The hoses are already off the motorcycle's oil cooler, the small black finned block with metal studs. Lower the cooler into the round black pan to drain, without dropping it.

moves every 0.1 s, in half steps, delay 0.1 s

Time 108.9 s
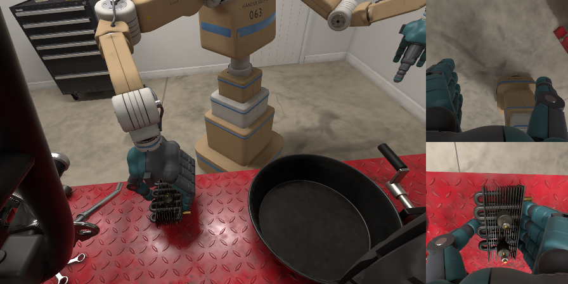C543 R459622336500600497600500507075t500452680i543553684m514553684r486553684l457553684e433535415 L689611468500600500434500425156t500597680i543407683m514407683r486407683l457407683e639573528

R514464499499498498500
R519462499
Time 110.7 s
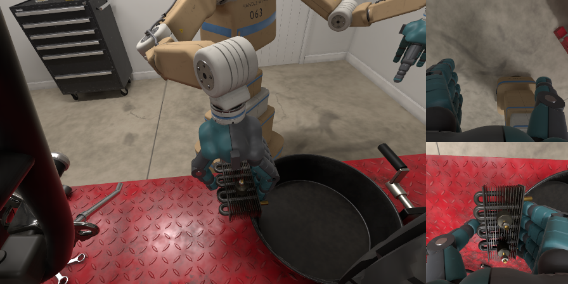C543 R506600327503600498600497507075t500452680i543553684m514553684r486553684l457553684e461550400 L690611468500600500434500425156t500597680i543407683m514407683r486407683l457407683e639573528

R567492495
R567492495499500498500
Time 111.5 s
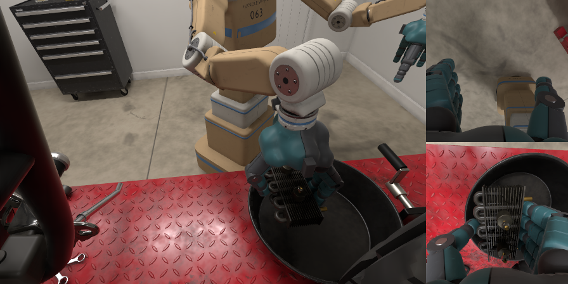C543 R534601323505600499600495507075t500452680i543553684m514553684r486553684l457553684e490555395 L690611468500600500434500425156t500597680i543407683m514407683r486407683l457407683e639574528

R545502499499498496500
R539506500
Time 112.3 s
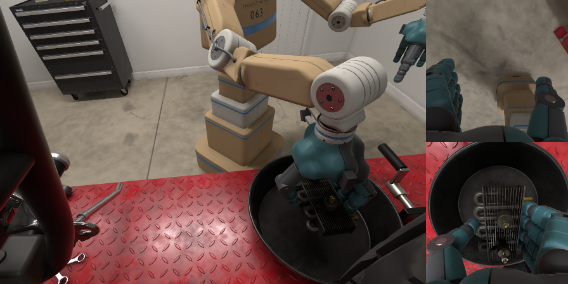C543 R549608321506600499599494508075t500452680i543553684m514553684r486553684l457553684e506554395 L690611468500600500434500425156t500597680i543407683m514407683r486407683l457407683e639574528

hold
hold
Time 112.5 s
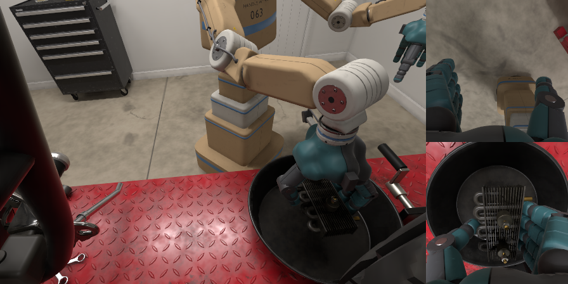C543 R550608321506600499599494508075t500452680i543553684m514553684r486553684l457553684e507554395 L690611468500600500434500425156t500597680i543407683m514407683r486407683l457407683e639574528

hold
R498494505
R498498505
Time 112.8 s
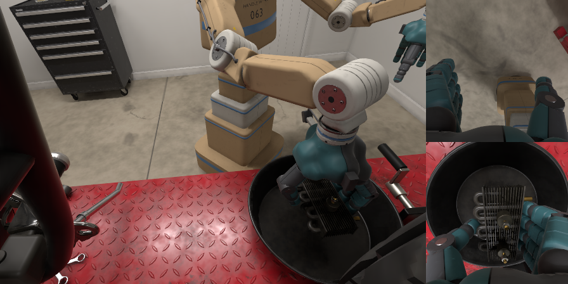C543 R550608321506600499599494508075t500452680i543553684m514553684r486553684l457553684e507554396 L690611468500600500434500425156t500597680i543407683m514407683r486407683l457407683e639574528

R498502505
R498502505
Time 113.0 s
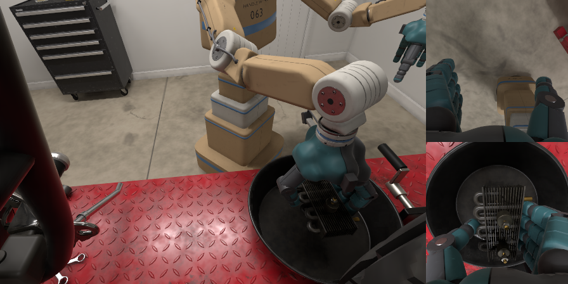C543 R550609321506600499599494508075t500452680i543553684m514553684r486553684l457553684e507555396 L690611468500600500434500425156t500597680i543407683m514407683r486407683l457407683e639574528

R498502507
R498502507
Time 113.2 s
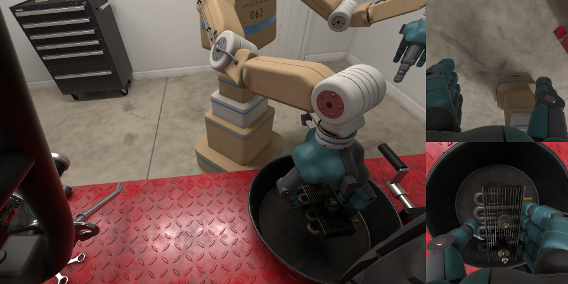C543 R550611321506600499599494508075t500452680i543553684m514553684r486553684l457553684e508555396 L690611468500600500434500425156t500597680i543407683m514407683r486407683l457407683e639574528

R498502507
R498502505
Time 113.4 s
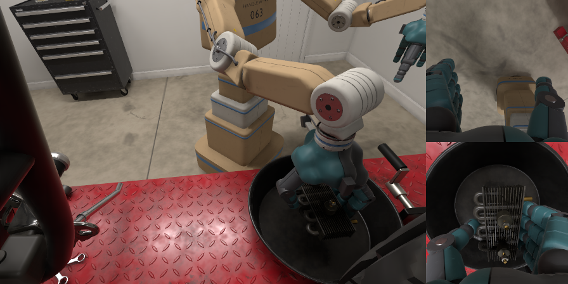C543 R550612321506600499599494508075t500452680i543553684m514553684r486553684l457553684e507556396 L690611468500600500434500425156t500597680i543407683m514407683r486407683l457407683e639574528

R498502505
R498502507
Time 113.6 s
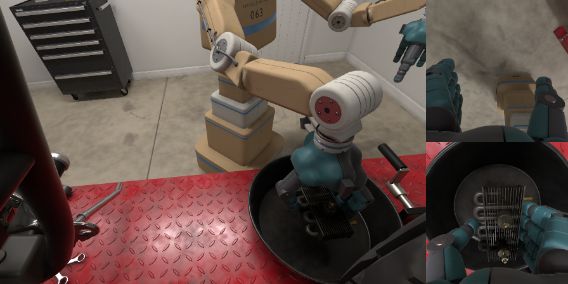C543 R550613321506600499599494508075t500452680i543553684m514553684r486553684l457553684e508556396 L690611468500600500434500425156t500597680i543407683m514407683r486407683l457407683e639574528

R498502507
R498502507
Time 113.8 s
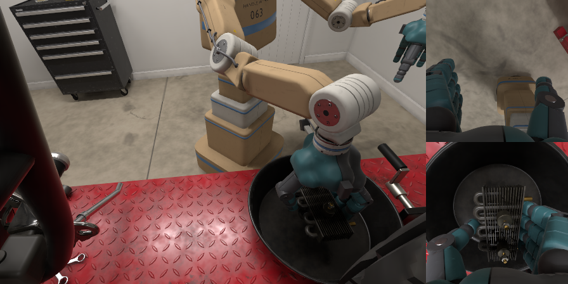C543 R550614321506600499599494508075t500452680i543553684m514553684r486553684l457553684e508556396 L690611468500600500434500425156t500597680i543407683m514407683r486407683l457407683e639574528

R498502507
R498502507
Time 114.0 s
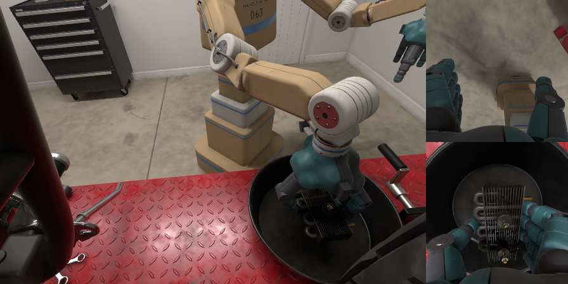C543 R550616321506600499599494508075t500452680i543553684m514553684r486553684l457553684e508557396 L690611468500600500434500425156t500597680i543407683m514407683r486407683l457407683e639574528

R498502507
R498502507
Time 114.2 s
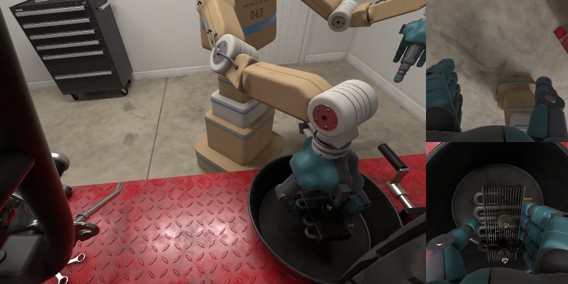C543 R550617321506600499599494508075t500452680i543553684m514553684r486553684l457553684e508557397 L690611468500600500434500425156t500597680i543407683m514407683r486407683l457407683e639574528

R498502505
R498500505
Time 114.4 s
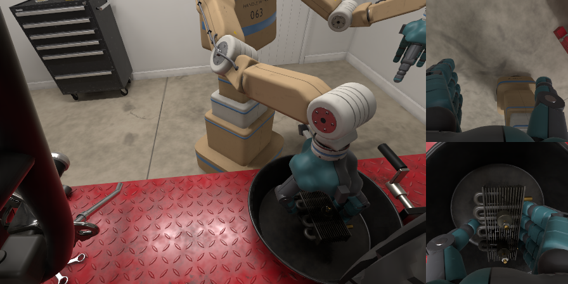C543 R550618321506600499599494508075t500452680i543553684m514553684r486553684l457553684e508558397 L690611468500600500434500425156t500597680i543407683m514407683r486407683l457407683e639574528

R498500507
R498502507
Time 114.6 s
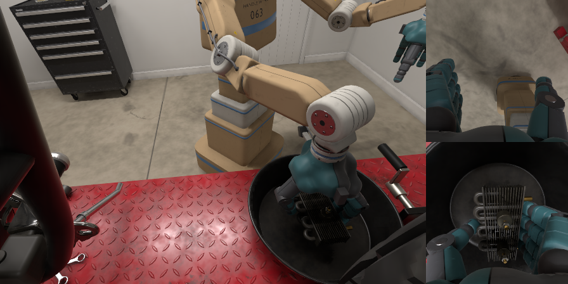C543 R550619321507600499599494508075t500452680i543553684m514553684r486553684l457553684e508558397 L690611468500600500434500425156t500597680i543407683m514407683r486407683l457407683e639574528

R498502505
R498500505
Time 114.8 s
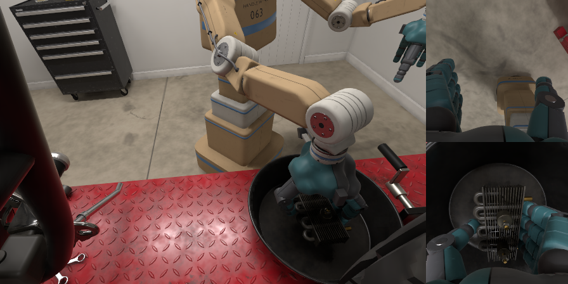C543 R550621321506600499599494508075t500452680i543553684m514553684r486553684l457553684e508559397 L690611468500600500434500425156t500597680i543407683m514407683r486407683l457407683e639574528

R498500507
R497502508
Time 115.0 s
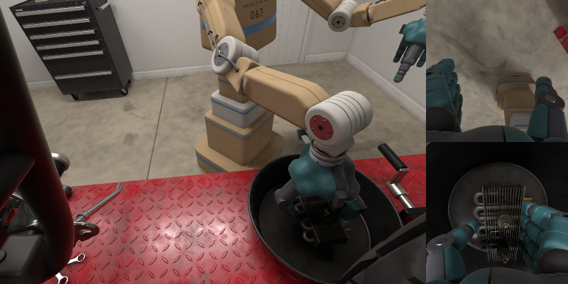C543 R550622321506600499599494508075t500452680i543553684m514553684r486553684l457553684e508559397 L690611468500600500434500425156t500597680i543407683m514407683r486407683l457407683e639574528

R498502507
R498502505
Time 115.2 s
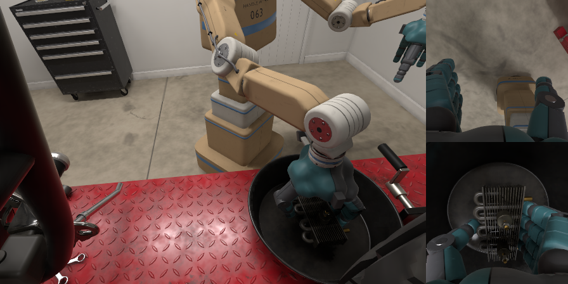C543 R550623321506600499599494508075t500452680i543553684m514553684r486553684l457553684e508559397 L690611468500600500434500425156t500597680i543407683m514407683r486407683l457407683e639574528

R498500507
R498500507
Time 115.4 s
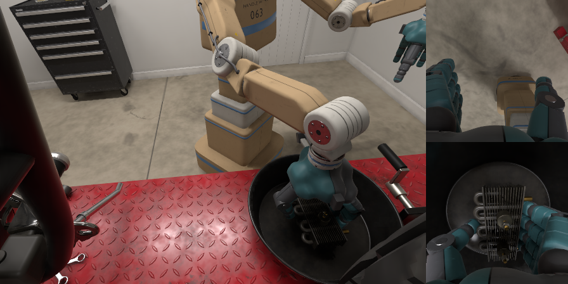C543 R550624321506600499599494508075t500452680i543553684m514553684r486553684l457553684e509559398 L690611468500600500434500425156t500597680i543407683m514407683r486407683l457407683e639574528

R498502507
R498502505
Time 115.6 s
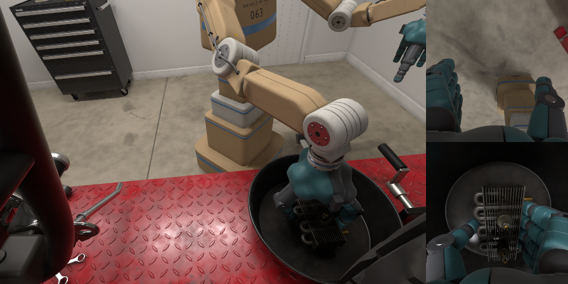C543 R550625321506600499599494508075t500452680i543553684m514553684r486553684l457553684e509560398 L690611468500600500434500425156t500597680i543407683m514407683r486407683l457407683e639574528

R498500507
R498498507
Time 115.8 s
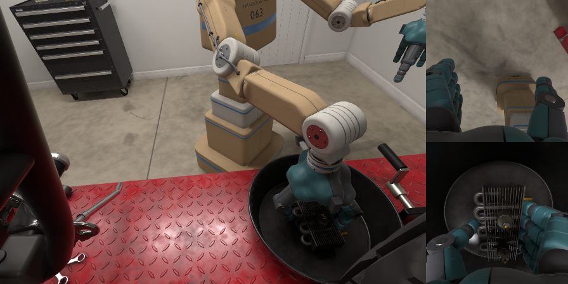C543 R550627321506600499599494508075t500452680i543553684m514553684r486553684l457553684e509560398 L690611468500600500434500425156t500597680i543407683m514407683r486407683l457407683e639574528

R498500507
R498498505
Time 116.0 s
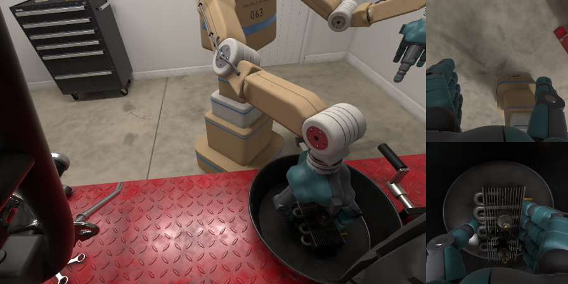C543 R550627321506600499599494508075t500452680i543553684m514553684r486553684l457553684e509560398 L690611468500600500434500425156t500597680i543407683m514407683r486407683l457407683e639574528

R498496507
R497494508
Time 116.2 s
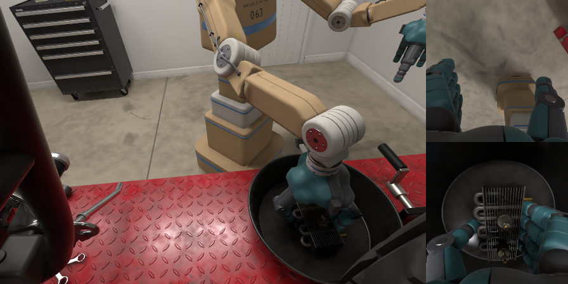C543 R550628321506600499599494508075t500452680i543553684m514553684r486553684l457553684e510560398 L690611468500600500434500425156t500597680i543407683m514407683r486407683l457407683e639574528

R497494508
R498494507
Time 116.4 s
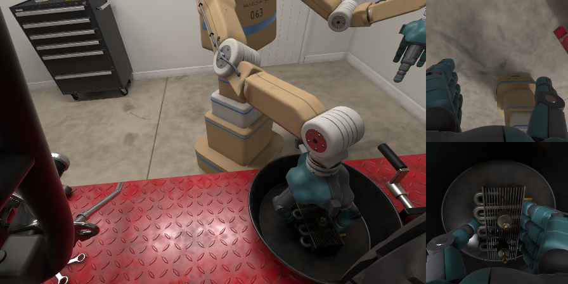C543 R550629321506600499599494508075t500452680i543553684m514553684r486553684l457553684e510560398 L690611468500600500434500425156t500597680i543407683m514407683r486407683l457407683e639574528

R498494507
R498494507
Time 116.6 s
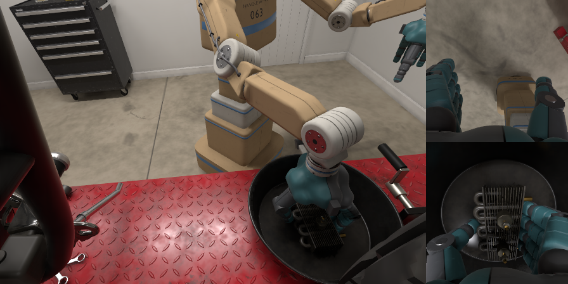C543 R550629321506600499599494508075t500452680i543553684m514553684r486553684l457553684e510560398 L690611468500600500434500425156t500597680i543407683m514407683r486407683l457407683e639574528

R498496507
R497498508
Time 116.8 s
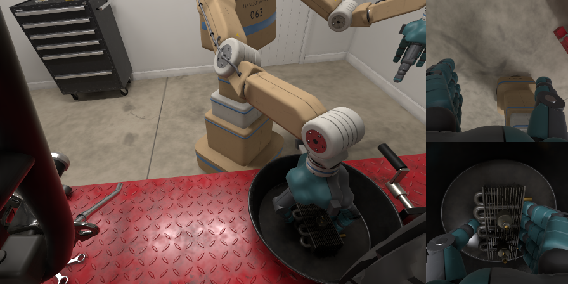C543 R550629321506600499600494508075t500452680i543553684m514553684r486553684l457553684e510560398 L690611468500600500434500425156t500597680i543407683m514407683r486407683l457407683e639574528

R497490508
hold
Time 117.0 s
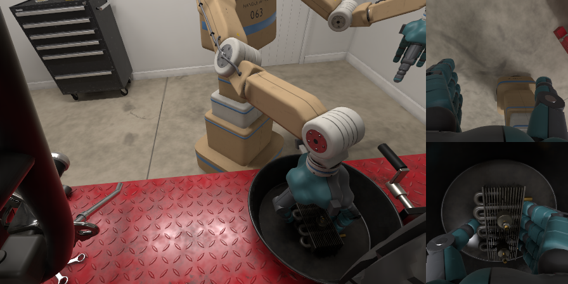C543 R550629321506600499600494508075t500452680i543553684m514553684r486553684l457553684e510560398 L690611468500600500434500425156t500597680i543407683m514407683r486407683l457407683e639574528

hold
L498496505
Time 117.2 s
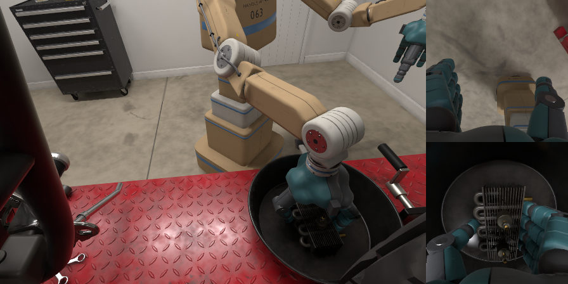C543 R550629321506600499600494508075t500452680i543553684m514553684r486553684l457553684e510561398 L690611468500600500434500425156t500597680i543407683m514407683r486407683l457407683e639574528

hold
hold
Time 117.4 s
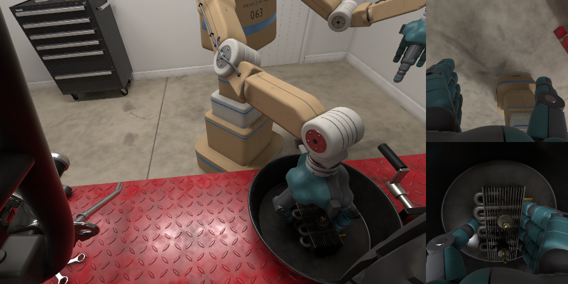C543 R550629321506600499600494508075t500452680i543553684m514553684r486553684l457553684e510561398 L689611468500600500434500425156t500597680i543407683m514407683r486407683l457407683e639574528

R498492507
hold
R498494507
hold
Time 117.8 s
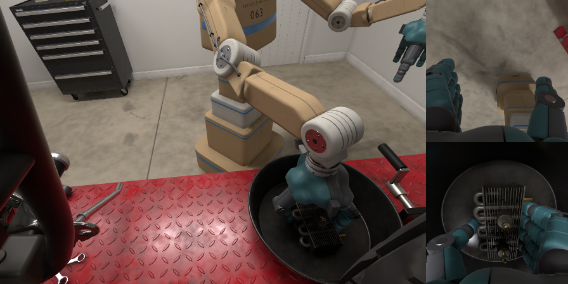C543 R550629321506600499600494508075t500452680i543553684m514553684r486553684l457553684e510561398 L689611468500600500434500425156t500597680i543407683m514407683r486407683l457407683e639574528

hold
R497490508
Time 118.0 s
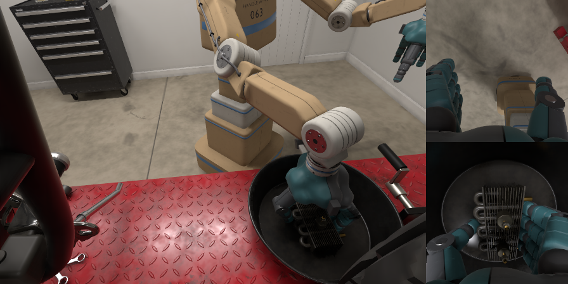C543 R550629321506600499600494508075t500452680i543553684m514553684r486553684l457553684e510561398 L689611468500600500434500425156t500597680i543407683m514407683r486407683l457407683e639574528

hold
hold
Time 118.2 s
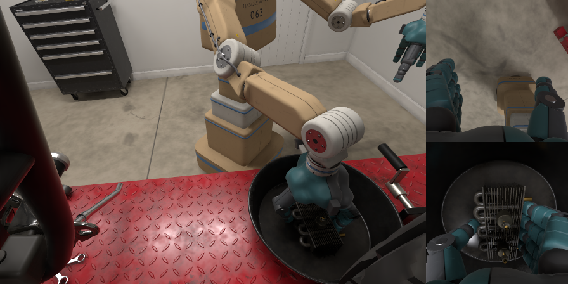C543 R550629321506600499600494508075t500452680i543553684m514553684r486553684l457553684e510561398 L690611468500600500434500425156t500597680i543407683m514407683r486407683l457407683e639574528

hold
R498494505t500511499i500494500m500494499r500493500l500493499
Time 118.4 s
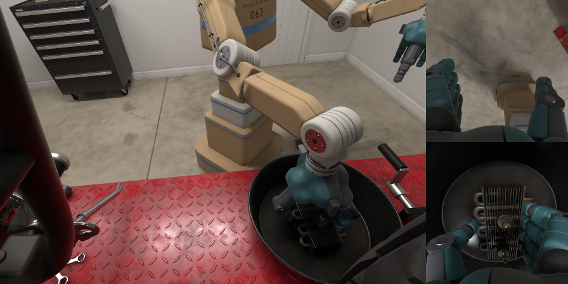C543 R550629321506600499599494508075t500452680i543553684m514553684r486553684l457553684e509561398 L689611468500600500434500425156t500597680i543407683m514407683r486407683l457407683e639574528

Rt500502500i500499500m500499500r500499500l500499500
R498494507t500499500i500501500m500501500r500501500l500501500
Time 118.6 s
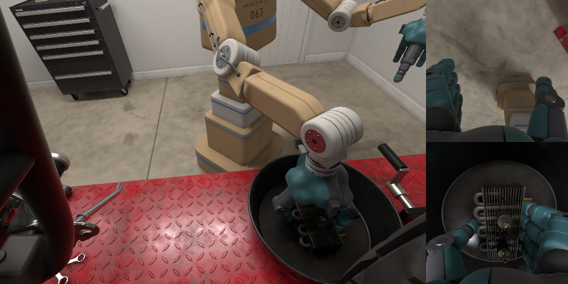C543 R550629321506600499600494508076t500451680i543553684m514553684r486553684l457553684e510561398 L689611468500600500434500425156t500597680i543407683m514407683r486407683l457407683e639574528

Rt500499500i500502500m500502500r500502500l500502500
Rt500498500i500502500m500502500r500502500l500502500
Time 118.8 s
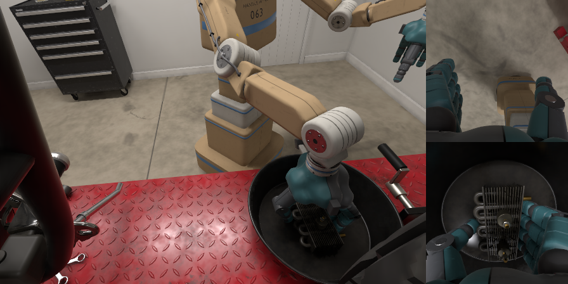C543 R550629321506600499600494508079t500450680i543555684m514555684r486555684l457555684e510561398 L690611468500600500434500425156t500597680i543407683m514407683r486407683l457407683e639574528

Rt500498500i500502500m500502500r500502500l500502500
Rt500489500i500507500m500506500r500507500l500507500
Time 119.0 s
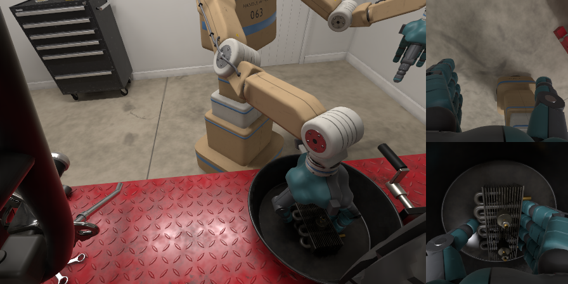C543 R550629321506600499599494508081t500449680i543556684m514556684r486556684l457556684e510561398 L689611468500600500434500425156t500597680i543407683m514407683r486407683l457407683e639574528

Rt500481500i500514500m500511500r500514500l500512500
Rt500476499i500520499m500515500r500519499l500516500
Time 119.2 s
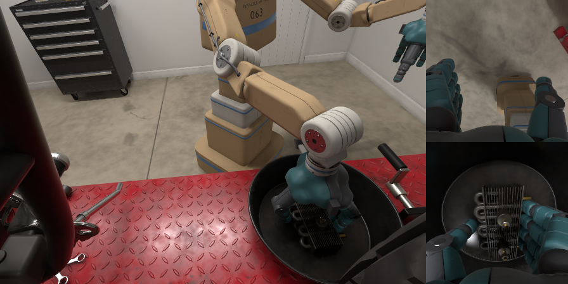C543 R550629321506600499599494508089t500445680i543560684m514560684r486560684l457560684e510561398 L689611468500600500434500425156t500597680i543407683m514407683r486407683l457407683e639574528

Rt500480500m500513500r500514500l500514500
Rt500485500i500508500m500506500r500507500l500506500
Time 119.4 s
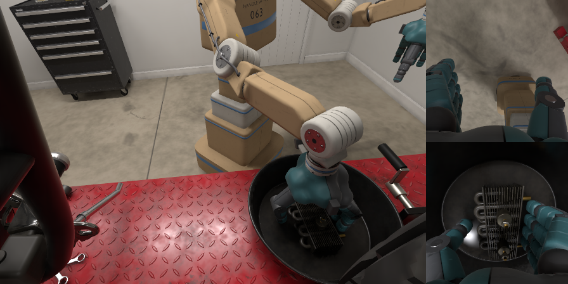C543 R550629321507600499599494508113t500432680i543571684m514571684r486571684l457571684e510561398 L689611468500600500434500425156t500597680i543407683m514407683r486407683l457407683e639574528

Rt500494500i500501500m500500499r500500499l500500499
Rt500497500i500498500m500498500r500498500l500498500
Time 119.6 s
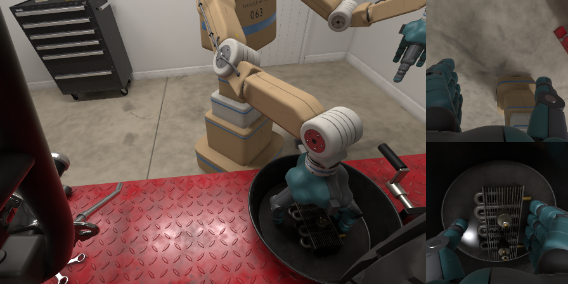C543 R550629321507600499599494508125t500424680i543575684m514575684r486575684l457575684e510561398 L689611468500600500434500425156t500597680i543407683m514407683r486407683l457407683e639574528

Rt500501500
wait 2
R498484507t500502500
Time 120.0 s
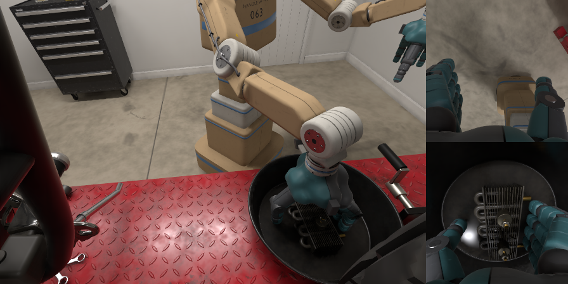C543 R550629321507600499599494508123t500423680i543573684m514573684r486573684l457573684e509561398 L689611468500600500434500425156t500597680i543407683m514407683r486407683l457407683e639574528

R500472504
R498462505t500501500
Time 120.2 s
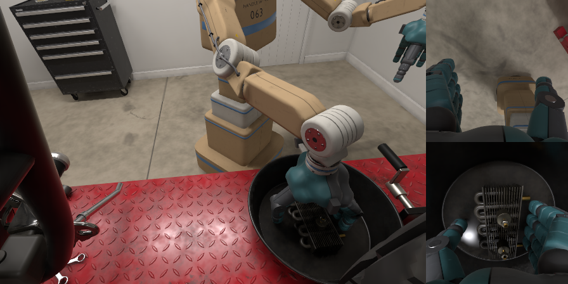C543 R550628321507600499599494508123t500424680i543573684m514573684r486573684l457573684e509561398 L689611468500600500434500425156t500597680i543407683m514407683r486407683l457407683e639574528

R498456505
R498450505
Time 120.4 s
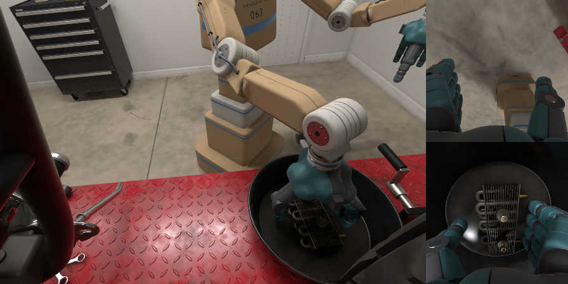C543 R550624321507600498599494508122t500425680i543573684m514573684r486573684l457573684e509560398 L689611468500600500434500425156t500597680i543407683m514407683r486407683l457407683e639574528

R500446506t500498500i500502500m500502500r500502500l500502500
R499444509
